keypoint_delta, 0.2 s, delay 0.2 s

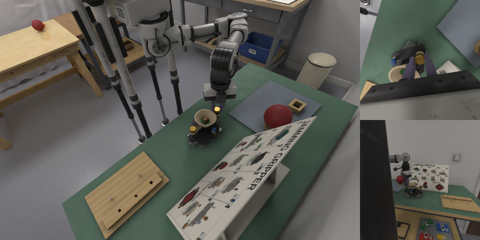R 104 515 469, 0 100 0, 100 0 4, 24. Base. Camera 618, -7 77 63, 100 9 0

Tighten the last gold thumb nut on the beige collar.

R500501500487500501517500502 B500500500
